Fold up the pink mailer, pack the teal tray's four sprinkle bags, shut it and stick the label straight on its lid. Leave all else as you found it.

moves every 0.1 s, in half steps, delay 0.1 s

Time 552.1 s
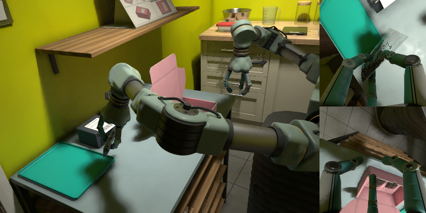C528 R574618494500600500442499418047t500468646i527516646m473516646e620580543 L448622426463593508551513585033t500531646i509494648m473482646e508573362

L494496526500506500500 B501491514
L494496526500506500500 B500492514
L496498522500506500500 B500493513
L498496520500506502500 B500493512
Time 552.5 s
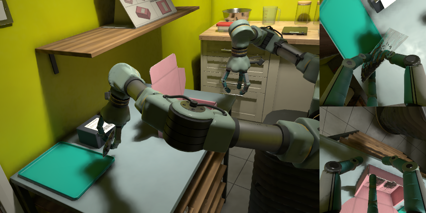C528 R572618495500600499446499416047t500468646i527516646m473516646e617580545 L448622426463593507551513585033t500531646i509494648m473482646e511573364

L498498518500506500500 B500493510
L498496518 B501494509
L498496516502504500500 B501495509
L498498514 B500496508
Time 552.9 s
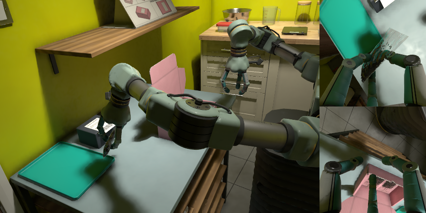C528 R571618495500600500449499414047t500468646i527516646m473516646e614580547 L448622427463593507551514585033t500531646i509494648m473482646e514574366

L499498510500504500500 B500496506
L501494508 B500497505
L501496508 B500497505
L501496506500502500500 B500498504
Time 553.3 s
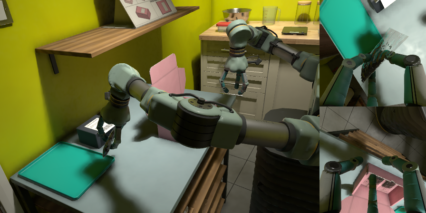C528 R570618495500600500451499413047t500468646i527516646m473516646e612580548 L448622426463593508551513585033t500531646i509494648m473482646e515574367

hold
L502496502 B500499501
hold
hold
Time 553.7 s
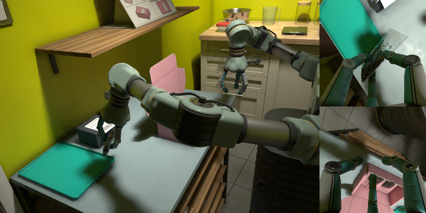C528 R570618495500600500451499413047t500468646i527516646m473516646e611580548 L448622426463593508551513585033t500531646i509494648m473482646e516574368

hold
hold
E498500
E482500
E452500
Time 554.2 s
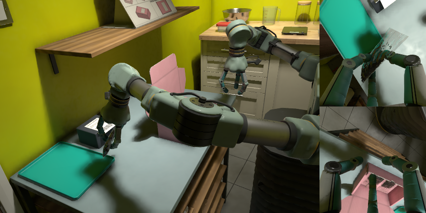C528 R570618495500600499451499413047t500468646i527516646m473516646e611580548 L448622427463593508551513585033t500531646i509494648m473482646e516574368

E418500
E394500
E386500
E399500
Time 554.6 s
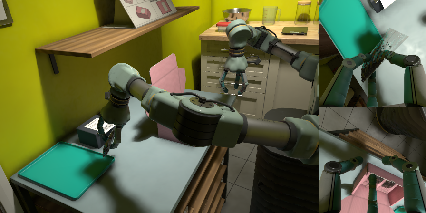C528 R570618495500600499451499413047t500468646i527516646m473516646e611580548 L448622427463593508551513585033t500531646i509494648m473482646e516574368

E428500
hold
hold
hold
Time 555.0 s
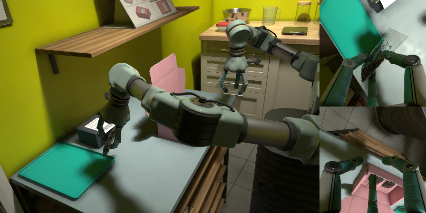C528 R570618495500600499451499413047t500468646i527516646m473516646e611580548 L448622427463593508551513585033t500531646i509494648m473482646e516574368

hold
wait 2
L506496499
L525490496502506504500
L549486489502512508500
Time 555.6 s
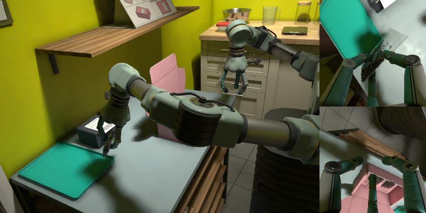C528 R570618495500600499451499413047t500468646i527516646m473516646e611580548 L448622427463593508551513585033t500531646i509494648m473482646e516574367

L580480484503520514500
L601480484504526516500
L611482490505530518500
L610488502505530518500
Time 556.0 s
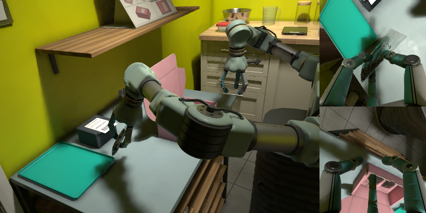C528 R570618495500600499451499413047t500468646i527516646m473516646e611580548 L460619425457589514559516579033t500531646i509495648m473482646e519572354

L602492515505530518500
L595494528505530518500
L591492542506526515500
L588490552507522512500
